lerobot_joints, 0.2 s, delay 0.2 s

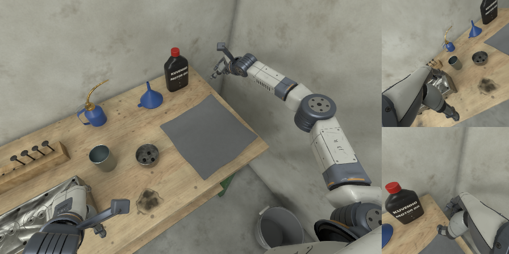R joints 90 37 -99 41 74 -40 80, 707 -341 183, 44 35 -82, 60 -80 -2, 24, tips 15 19 124, 15 74 126, 6 43 74, -10 40 66, -21 39 60. L joints 58 70 -28 125 72 -96 42, 409 260 271, 0 0 -100, -100 0 0, 96, tips 15 12 123, 21 -106 124, 4 -106 125, -13 -107 122, -28 -104 102. Torso joints 664. Camera 202 118 790, 45 -30 -84, -55 -83 0
{"right_j1.pos": 90.1, "right_j2.pos": 36.9, "right_j3.pos": -99.1, "right_j4.pos": 41.1, "right_j5.pos": 74.4, "right_j6.pos": -39.8, "right_j7.pos": 80.4, "right_grip.pos": 25, "right_thumb_x.pos": 15.0, "right_thumb_y.pos": 19.4, "right_thumb_z.pos": 124.2, "right_index_x.pos": 15.3, "right_index_y.pos": 74.2, "right_index_z.pos": 125.7, "right_middle_x.pos": 6.0, "right_middle_y.pos": 43.3, "right_middle_z.pos": 74.2, "right_ring_x.pos": -9.9, "right_ring_y.pos": 40.3, "right_ring_z.pos": 66.3, "right_little_x.pos": -21.4, "right_little_y.pos": 39.2, "right_little_z.pos": 59.8, "left_j1.pos": 57.7, "left_j2.pos": 70.1, "left_j3.pos": -27.6, "left_j4.pos": 125.2, "left_j5.pos": 71.6, "left_j6.pos": -96.1, "left_j7.pos": 42.4, "left_grip.pos": 100, "left_thumb_x.pos": 15.0, "left_thumb_y.pos": 12.0, "left_thumb_z.pos": 123.1, "left_index_x.pos": 21.1, "left_index_y.pos": -105.7, "left_index_z.pos": 124.2, "left_middle_x.pos": 4.0, "left_middle_y.pos": -106.2, "left_middle_z.pos": 125.3, "left_ring_x.pos": -12.6, "left_ring_y.pos": -106.9, "left_ring_z.pos": 121.5, "left_little_x.pos": -28.2, "left_little_y.pos": -104.4, "left_little_z.pos": 102.2, "t1.pos": 664.1}

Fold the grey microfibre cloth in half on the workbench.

{"right_j1.pos": 88.4, "right_j2.pos": 37.0, "right_j3.pos": -96.4, "right_j4.pos": 40.8, "right_j5.pos": 72.4, "right_j6.pos": -39.9, "right_j7.pos": 80.0, "right_grip.pos": 25, "right_thumb_x.pos": 15.4, "right_thumb_y.pos": 19.2, "right_thumb_z.pos": 124.1, "right_index_x.pos": 15.5, "right_index_y.pos": 74.2, "right_index_z.pos": 125.0, "right_middle_x.pos": 6.0, "right_middle_y.pos": 44.0, "right_middle_z.pos": 74.3, "right_ring_x.pos": -10.3, "right_ring_y.pos": 40.3, "right_ring_z.pos": 66.3, "right_little_x.pos": -21.5, "right_little_y.pos": 39.4, "right_little_z.pos": 59.8, "left_j1.pos": 56.1, "left_j2.pos": 70.4, "left_j3.pos": -27.1, "left_j4.pos": 125.7, "left_j5.pos": 71.1, "left_j6.pos": -95.3, "left_j7.pos": 42.5, "left_grip.pos": 100, "left_thumb_x.pos": 15.0, "left_thumb_y.pos": 12.0, "left_thumb_z.pos": 123.1, "left_index_x.pos": 21.1, "left_index_y.pos": -105.6, "left_index_z.pos": 124.2, "left_middle_x.pos": 4.0, "left_middle_y.pos": -106.2, "left_middle_z.pos": 125.3, "left_ring_x.pos": -12.6, "left_ring_y.pos": -106.9, "left_ring_z.pos": 121.5, "left_little_x.pos": -28.2, "left_little_y.pos": -104.4, "left_little_z.pos": 102.2, "t1.pos": 639.6}
